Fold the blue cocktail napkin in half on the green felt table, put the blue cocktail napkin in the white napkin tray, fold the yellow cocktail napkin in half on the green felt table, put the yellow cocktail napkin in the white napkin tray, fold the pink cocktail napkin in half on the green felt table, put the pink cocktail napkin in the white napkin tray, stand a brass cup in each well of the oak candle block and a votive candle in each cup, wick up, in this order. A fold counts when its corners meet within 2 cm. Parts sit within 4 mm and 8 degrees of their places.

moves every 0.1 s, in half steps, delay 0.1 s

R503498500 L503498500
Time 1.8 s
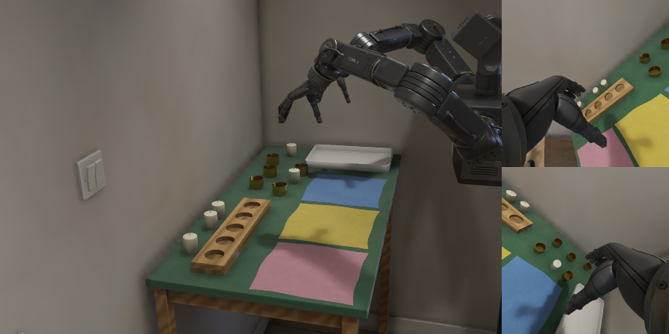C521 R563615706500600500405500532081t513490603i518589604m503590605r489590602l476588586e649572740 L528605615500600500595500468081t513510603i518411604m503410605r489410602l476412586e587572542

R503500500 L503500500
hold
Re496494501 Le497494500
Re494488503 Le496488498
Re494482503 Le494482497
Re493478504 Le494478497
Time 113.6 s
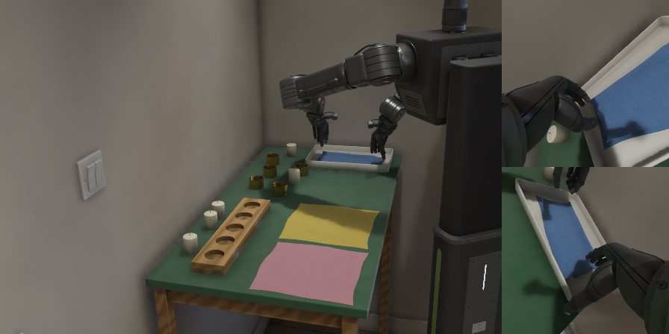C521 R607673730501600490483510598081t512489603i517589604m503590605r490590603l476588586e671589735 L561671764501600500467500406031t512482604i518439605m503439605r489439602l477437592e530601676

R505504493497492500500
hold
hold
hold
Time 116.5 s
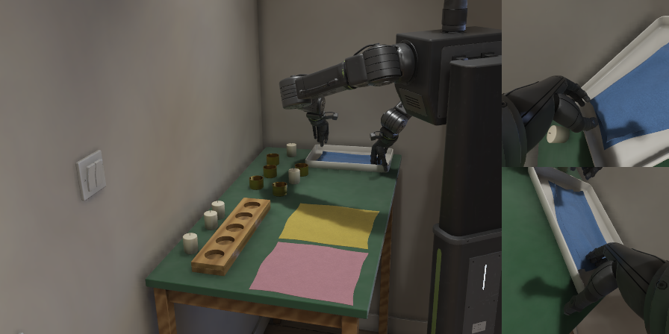C521 R608684728503599488477512597081t512489603i517589604m503590605r490590603l476588586e671595733 L561671764501600500467500406031t512482604i518439605m503439605r489439602l477437592e529601676

Rm500500501
R501498499m500500501e500500500
Re499494501
hold
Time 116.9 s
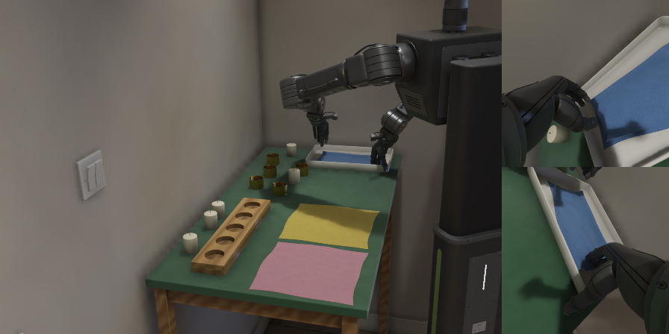C521 R608684728502599489478511597081t512489603i517589604m503590605r490590603l476588586e672598733 L561671764501600500467500406031t512482604i518439605m503439605r489439602l477437592e530601676

hold
R503500497
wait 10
R500500494
R498500491
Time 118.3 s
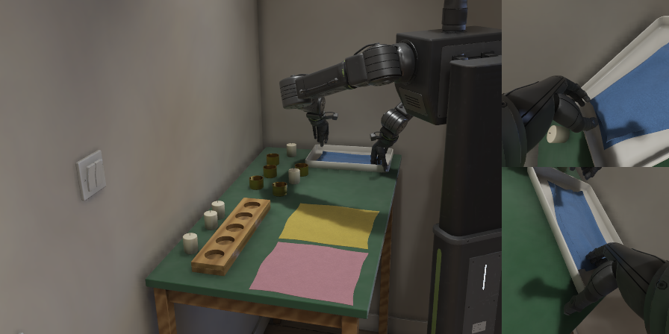C521 R608684728502599489478512597081t512489603i517589604m503590605r490590603l476588586e672597733 L561671764501600500467500406031t512482604i518439605m503439605r489439602l477437592e530601676

R495500488m500499500
R495500488
R495500488
R493498487
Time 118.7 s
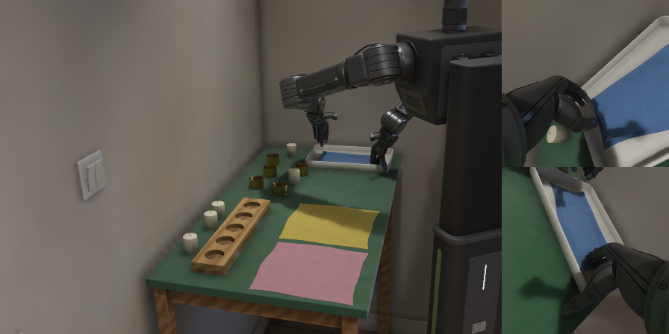C521 R607684726502599489478512597081t512489603i517589604m503590605r490590603l476588586e671597732 L561671764501600500467500406031t512482604i518439605m503439605r489439602l477437592e530601676

R493498487
R493500487
R495500488
R495500488499500499500
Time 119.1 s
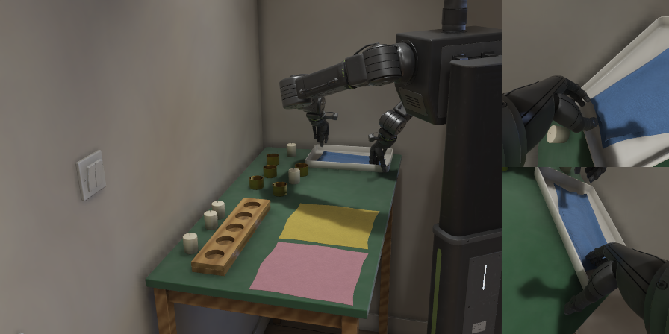C521 R606684725502599488478512597081t512489603i517589604m503589605r490590603l476588586e670598732 L561671764501600500467500406031t512482604i518439605m503439605r489439602l477437592e530601676

R496500487
R496500487
R496500490
hold
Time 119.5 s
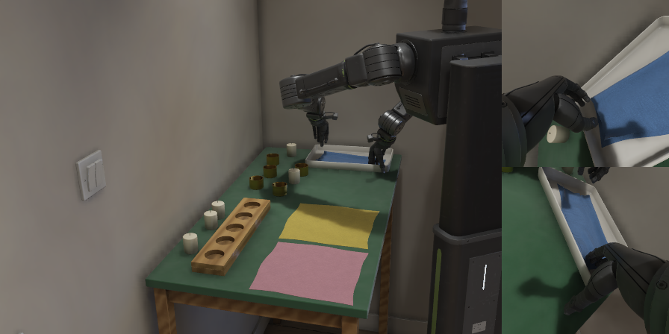C521 R605684723503599488478512597081t512489603i517589604m503590605r490590603l476588586e668599731 L561671764501600500467500406031t512482604i518439605m503439605r489439602l477437592e530601676

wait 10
Rm501499500
Rm501499501
hold
hold
hold
hold
hold
hold
hold
hold
Rm500500499
hold
hold
hold
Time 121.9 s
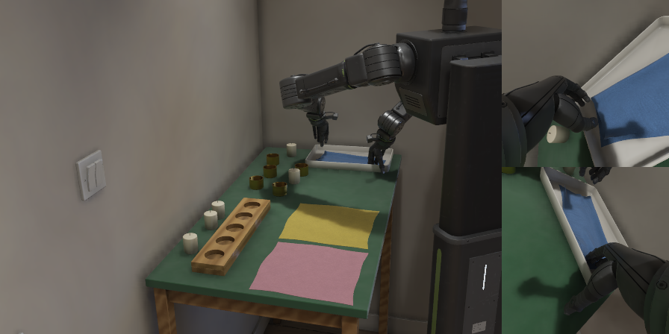C521 R604684722503599488478512597081t512489603i517589604m503590605r490590603l476588586e668599731 L561671764501600500467500406031t512482604i518439605m503439605r489439602l477437592e530601676

hold
Rm500500501
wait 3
R503486500t500508501i500493501m500497500r500497500l500498501 L503490497500498500500t500503500i500497500m500497500r501496500l500497500
R503470500501498501500t500514501i500488501m500492500r500492500l500494503 L502482496500494500500t500506500i500494500m500494500r501493500l500494500
R501448504503498503500t500516501i500485501m500488500r500489500l500492504 L500468494501486501500r500494500l500494500
R500432508504498504500t500514500i500488500m500488500r500489499e512456516 L500460492500482503500
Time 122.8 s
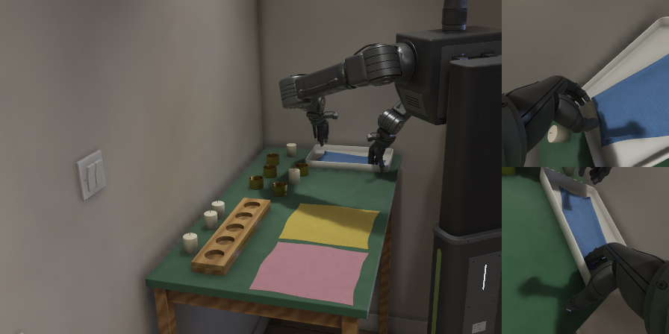C521 R604682723503599488478512597075t513496604i517582605m503586605r490586603l476585587e668598732 L561670764501600500468500405036t512485605i518436605m503436605r490436602l477434592e529600676

R499422517506498503500t500506500i500490500m500488500r500489500l501493503e509448516 L499454487500476503500
R500422527507498502500t500506500i500495500m500489500r500489500l501490502e515446516 L499454484500474500500
R498426540507498502500i500497500m500495500r500495500l500490502e514440515 L499456482500474500500
R498432548507498502500i500499500m500501500r500496500e507428513 L499462479500474500500
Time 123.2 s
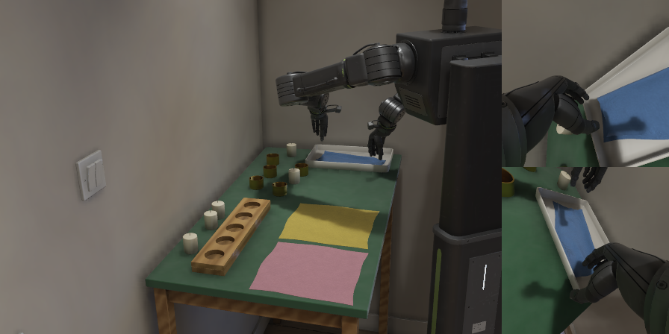C521 R604671725501600491476509597049t513509604i517569605m503571605r490572602l477575591e671590734 L561663762500600500480500402042t512488604i518433605m503433605r489433602l477431592e526598674

R498440557507496502500t500507500i500496500m500500499l500498500e507430510 L500466476500472500500
R496446561507496502500t500501500i500499500m500498500e510440507 L500470476500472500500
R497452562508496503500t500503500i500498500m500497500 L500474476500474500500
R498460559507496502500t500497500i500501500 L500478476500478500500
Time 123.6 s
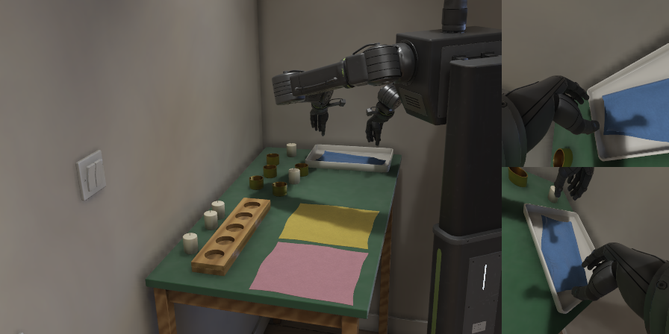C521 R603661734500600495474505597041t513514604i517566605m503569605r490568602l477569592e672579736 L560657759500600500496500400043t512488604i518433605m503433605r489433602l477431592e524596671

R499470552507496502500 L501484480500482500500
R501478540 L499488484500486500500
R500486524504498502500
hold
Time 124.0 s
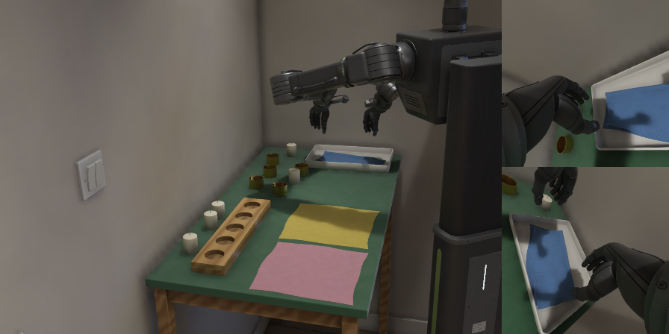C521 R603655743500600498472501596043t513512604i517567605m503568605r490568602l477569592e675575737 L560655756500600500507500400043t512488604i518433605m503433605r489433602l477431592e522596669

hold
L503498497
hold
hold
R504506499499506499500
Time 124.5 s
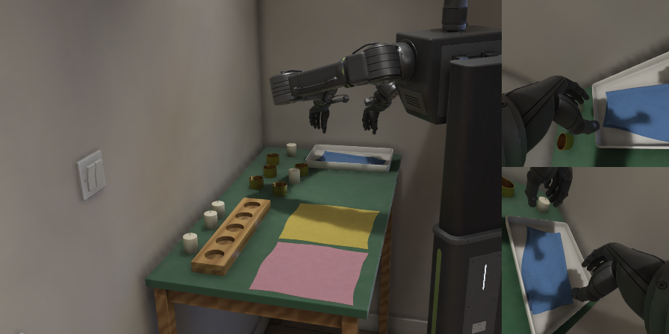C521 R602654745499600500472500596043t512512604i517567605m503568605r490568602l477569592e675575737 L560654755500600500509500400043t512488604i518433605m503433605r489433602l477431592e522596669

R506512497496514498500
R506522497493524498500
R506532497490532498500e480526496
R507542496490538498500e476530495
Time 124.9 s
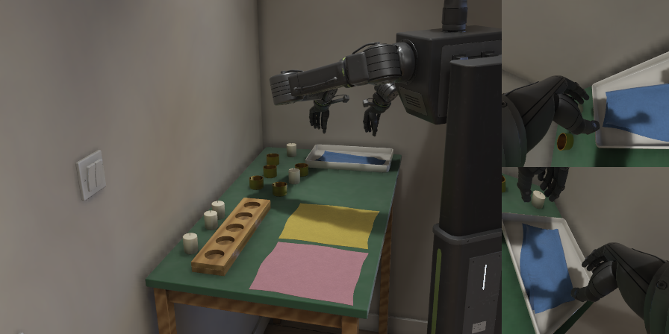C521 R603657745500600497480503598043t512512604i517567605m503568605r490568602l477569592e674576737 L560654755500600500509500400043t512488604i518433605m503433605r489433602l477431592e522596669

R507548496490540498500
R507554496492540500500
R507562496493540498500
R509568495494538500500
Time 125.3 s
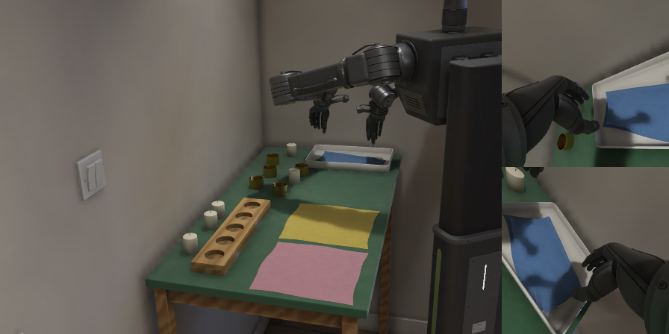C521 R604665744499600491503509600043t512512604i517567605m503568605r490568602l477569592e670582736 L560654755500600500509500400043t512488604i518433605m503433605r489433602l477431592e522596669

R506570495497536500500
R505566493500530500500e472548482
R503562492500524500500
R503550492500518500500
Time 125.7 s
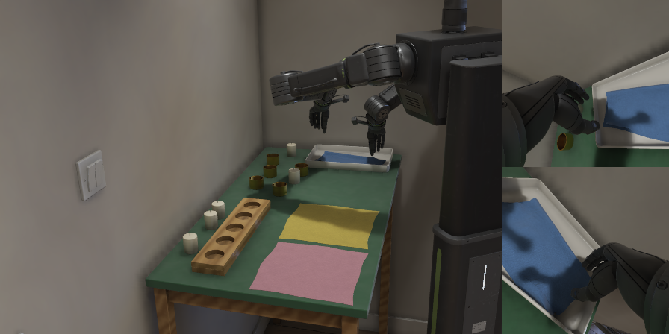C521 R604676744498599489522511597043t512512604i517567605m503568605r490568602l477569592e666592733 L560654755500600500509500400043t512488604i518433605m503433605r489433602l477431592e522596669

R502538493500512500500
R502522496
hold
hold
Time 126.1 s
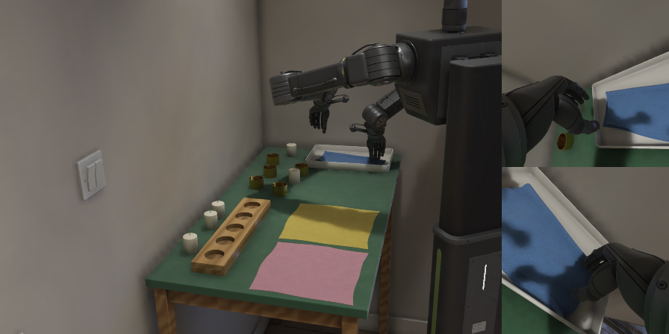C521 R604683743498599489529511595043t512512604i517567605m503568605r490568602l477569592e663597731 L560654755500600500509500400043t512488604i518433605m503433605r489433602l477431592e522596669

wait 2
R501500499501500501500
R503502500
R504506499
R504506499
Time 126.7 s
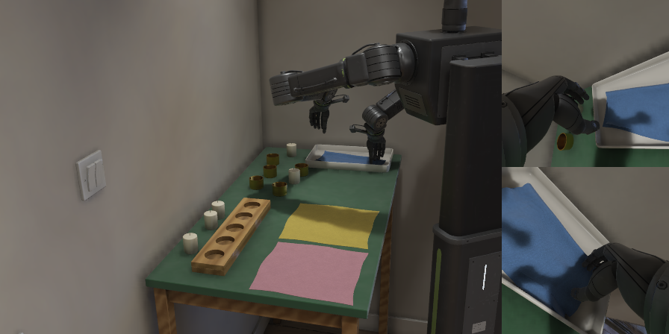C521 R604683743497599490529511595043t512512604i517567605m503568605r490568602l477569592e663597731 L560654755500600500508500400043t512488604i518433605m503433605r489433602l477431592e522596669

R503508497
R501508499
R501508499
R501506499
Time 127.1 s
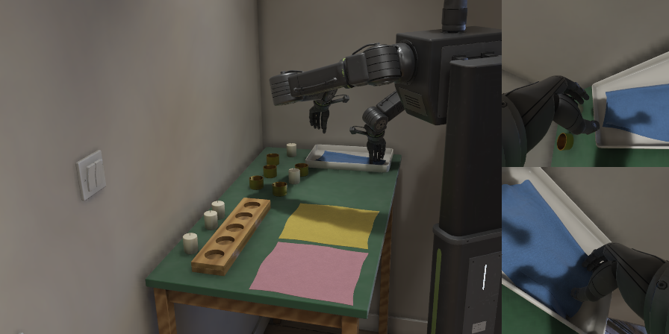C521 R604685743497599490529511595043t512512604i517567605m503568605r490568602l477569592e663598730 L560654755500600500508500400043t512488604i518433605m503433605r489433602l477431592e522596669

R501506499501500501500
R503498497500500500500
Ri501501500
R501498499
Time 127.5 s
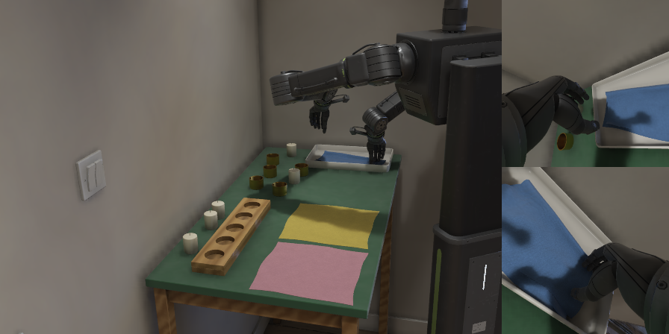C521 R604685743497600491529510595043t512512604i517567605m503567605r490568602l477569592e663599730 L560654755500600500508500400043t512488604i518433605m503433605r489433602l477431592e522596669

hold
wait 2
R504500499
R506500503
R507500507501496501500
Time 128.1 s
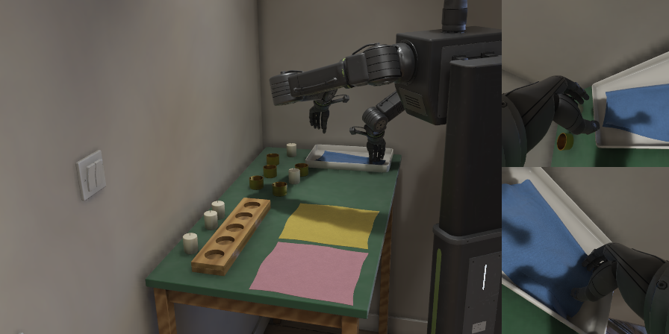C521 R604685743497599490529510595043t512512604i518567605m503567605r490568602l477569592e663599730 L560654755500600500508500400043t512488604i518433605m503433605r489433602l477431592e522596669

R509502513501494501500
R512502516500492500500i499500500
R512502519500492500500
R513502520500492500500
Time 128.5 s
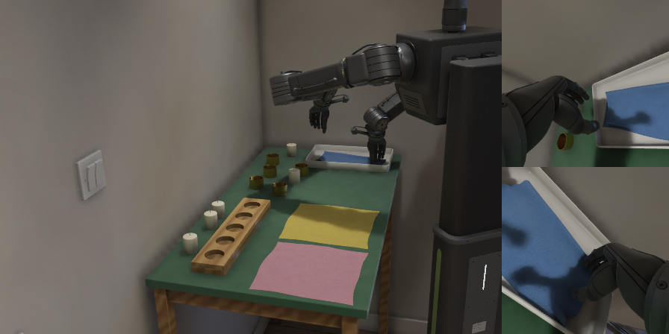C521 R605685745497600491526510596042t512512604i518566605m503567605r490568602l477569592e664598731 L560654755500600500509500400043t512488604i518433605m503433605r489433602l477431592e522596669

R513502520500492500500
R512502519499492501500
R512502519499492501500i500502501
R513502520500492500500i500503501m500502501
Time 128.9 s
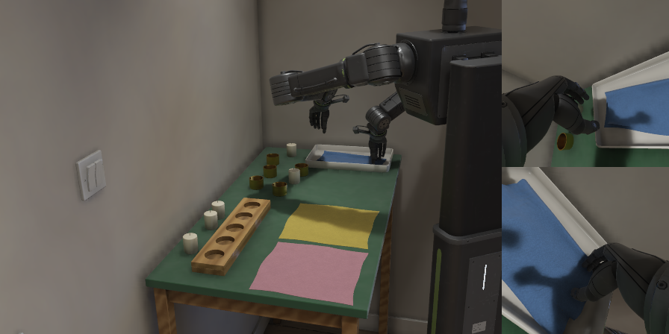C521 R607685748498600490522510597042t512512604i517565605m503566605r490568602l477569592e666598731 L560654755500600500509500400043t512488604i518433605m503433605r489433602l477431592e522596669

R513502520500490500500
R513502520500490500500i501504500
R513504520499490501500i501504500
R512502519i501504500
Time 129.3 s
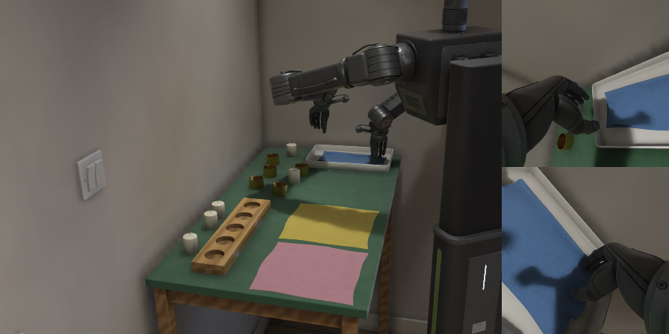C521 R608685751498600490516510598042t512512604i517566606m503567605r490568602l477569592e669597732 L560654755500600500509500400043t512488604i518433605m503433605r489433602l477431592e522596669

R512502516500494500500i500504500
R509502510
Rm499502501
hold
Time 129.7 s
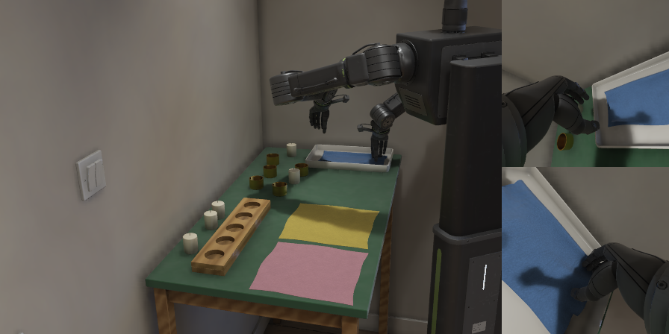C521 R610685754498600491513510599043t512512604i518568605m504567605r490568602l477569592e671596733 L560654755500600500508500400043t512488604i518433605m503433605r489433602l477431592e522596669

hold
Rm500502500
Ri500501500
hold
Ri500501500
R501498499500500500500t500501500i500500501m500501500r500499500l500499500
R501496499t500505500i500494500m500496500r500495500l500495500
R503490497500502500500i500489500m500495500
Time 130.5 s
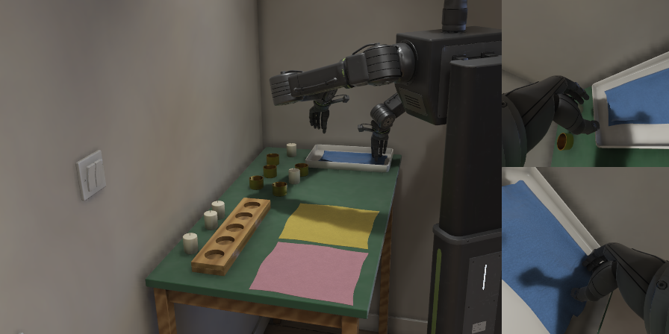C521 R610685755499600491512509599044t513512604i518569606m503568605r490567602l477568592e671596733 L560654755500600500508500400043t512488604i518433605m503433605r489433602l477431592e522596669

R502486490503508500500t500505500i500493499r500495500l500495500
R499482482507516499500t500504500i500494500m500495500r500495500l500495500
R494484470509520498500t500504500m500495500r500495500
R490490463509522498500t500504500i500498500
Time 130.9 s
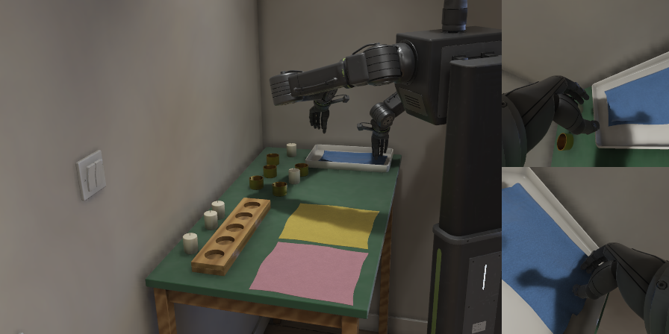C521 R610683753498600493518507598030t513518604i518559605m503561605r490561602l477562592e671596733 L560654756500600500508500400043t512488604i518433605m503433605r489433602l477431592e522596669

R490494457509522498500t500505499i500497499m500499500e464504490
R492498456507524499500t500499500i500500499e457504488
R492502459506522497500t500500501i500501500m500499500e451494488
R493506463506522497500t500499500e447488486
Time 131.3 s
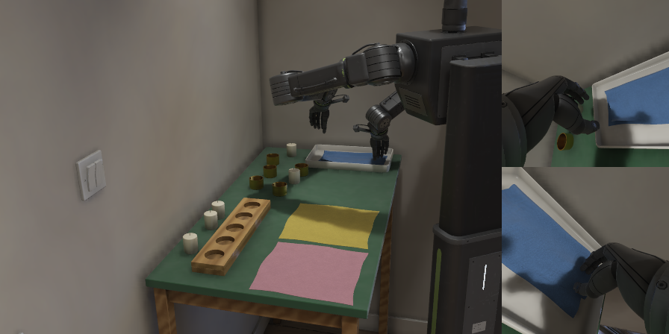C521 R608682747499600498530503595025t513521604i518557605m503559605r490558602l477560592e666596732 L560654755500600500509500400043t512488604i518433605m503433605r489433602l477431592e522596669

R496508472506518497500t500501500e450488487
R498510480504514499500e458494487
R499508487503508497500e478500491
hold
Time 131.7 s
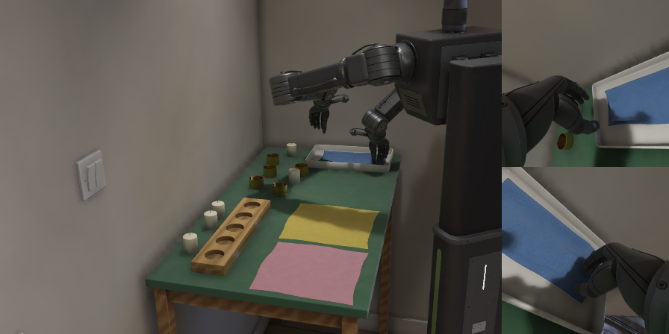C521 R607684742500600501540499592024t513521604i518558605m503558605r490558602l477560592e658594730 L560654755500600500509500400043t512488604i518433605m503433605r489433602l477431592e522596669

hold
R503500497
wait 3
R501502499
R501504499
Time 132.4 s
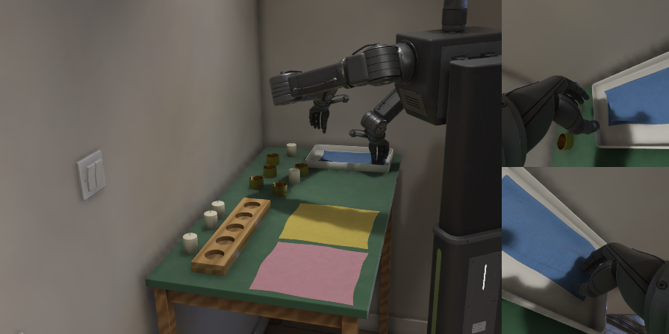C521 R607684742501600501540499591024t513521604i518558605m503558605r490558602l477560592e656595729 L560654755500600500508500400043t512488604i518433605m503433605r489433602l477431592e522596669

R501506499
R501506499
R501506499
R501506499501500501500
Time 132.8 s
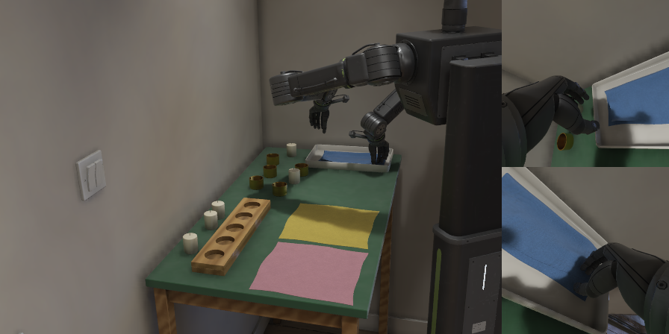C521 R607685742501600501540499591024t513521604i518558605m503558605r490558602l477560592e656596729 L560654755500600500509500400043t512488604i518433605m503433605r489433602l477431592e522596669

R503506497
R503498500500500500500
R503498500
Rt500499500
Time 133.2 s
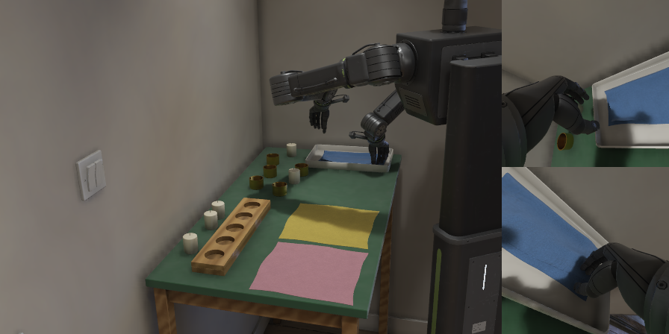C521 R607686742501600501540499591024t513521604i518558605m503558605r490558602l477560592e656596728 L560654755500600500509500400043t512488604i518433605m503433605r489433602l477431592e522596669

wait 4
R504500499
R504502499
hold
R503502497
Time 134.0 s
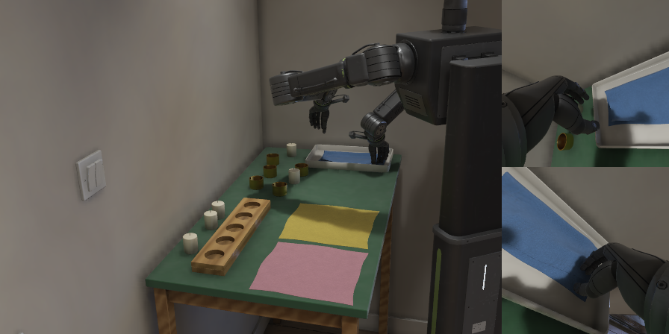C521 R607686742501600501540499591025t513521604i518558605m503558605r490558602l477560592e656596729 L560654755500600500509500400043t512488604i518433605m503433605r489433602l477431592e522596669

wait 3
Rt500503500i500497500m500497500r500496500l500496500
Rt500504500i500496500m500496500r500494500l500495500
Rt500504500i500496500m500496500l500495500
Rt500504500i500495500m500496500r500494500l500495500
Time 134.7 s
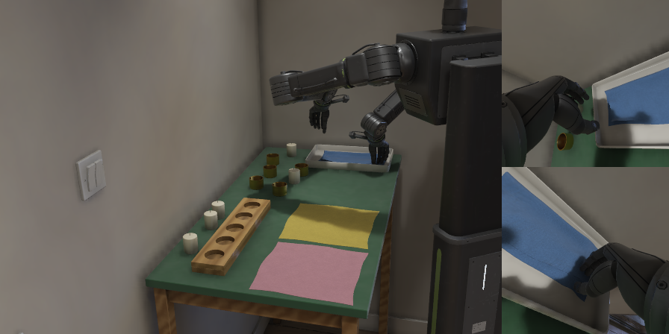C521 R607686742501600501540499591019t513523604i518555605m503555605r490554602l477556592e656596728 L560654755500600500508500400043t512488604i518433605m503433605r489433602l477431592e522596669

Rt500504500m500496500r500494500l500495500
Rt500504500i500495500m500496500r500494500l500495500
Rt500504500i500495500m500496500r500494500l500495500
Rt500504500i500495500m500496500r500494500l500495500
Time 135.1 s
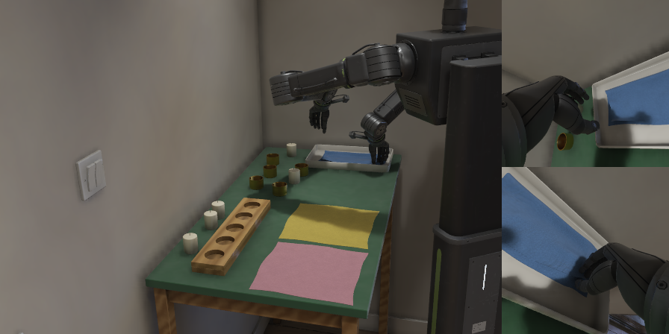C521 R607685742501600501540499591011t513527604i518551605m503550605r490547603l477550592e656596729 L560654755500600500508500400043t512488604i518433605m503433605r489433602l477431592e522596669

R501502499t500505500i500494500m500495500r500494500l500495500
Rt500505500i500494500m500495500r500494499l500494500
R501500499t500506500i500493499m500495500l500494500
Rt500507499i500493498m500495500l501495500
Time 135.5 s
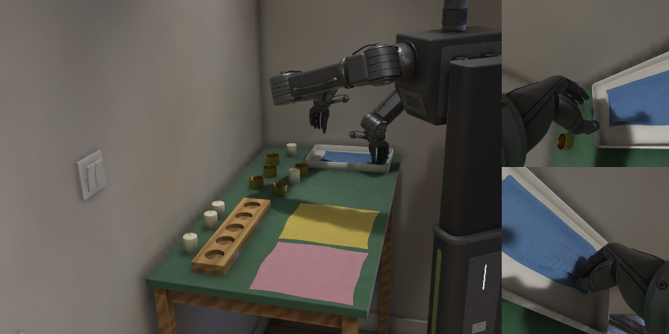C521 R607685742501600501540498591003t513530605i518546606m503545605r490540602l476544592e656596729 L560654755500600500508500400043t512488604i518433605m503433605r489433602l477431592e522596669

Rt500507500i500494498m500494500r500499500
Rt500505499
R503504497t502519493i499491497m501495497
R503504497t503532485i498485493m501491495
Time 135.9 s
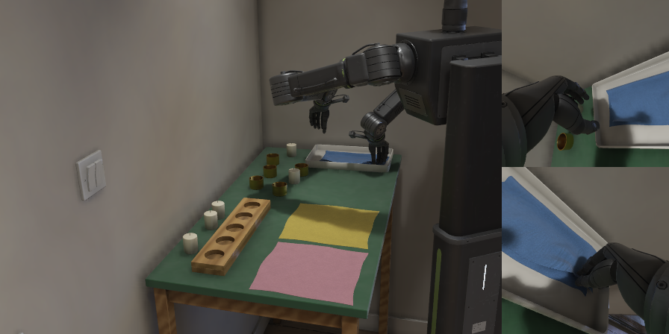C521 R607685742501600501540499591000t512530606i518542605m503542607r490538602l477540592e656596729 L560654755500600500508500400043t512488604i518433605m503433605r489433602l477431592e522596669

R503502497t505538480i497481491m501490494
hold
Rt505537480
hold
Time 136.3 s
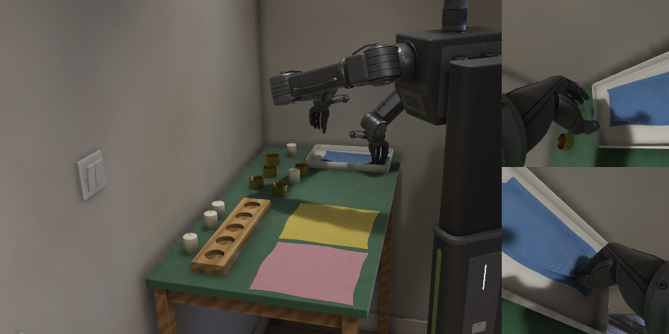C521 R607685742501600501540499591000t512532606i518541605m506542606r490538602l477540592e656596729 L560654755500600500509500400043t512488604i518433605m503433605r489433602l477431592e522596669

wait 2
R501496499
R501494499
R501494499
hold
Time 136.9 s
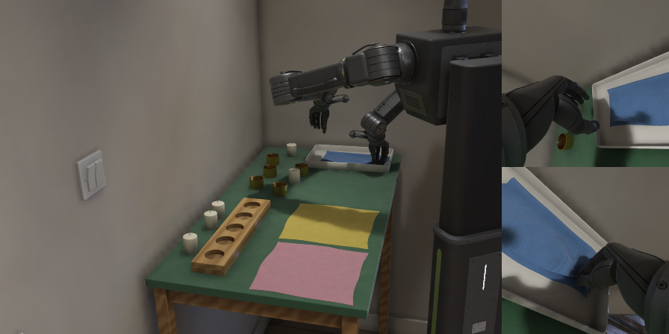C521 R607685742501600501540499591000t512532606i518541605m507542606r490538602l477540592e656596729 L560654755500600500508500400043t512488604i518433605m503433605r489433602l477431592e522596669

hold
hold
R503498497t505536480
R503496497t503527487i498490495m497495496r499505501l499504500e494494500
R503494497t501506496i499504500m497505499r499511501l497514501e496490501
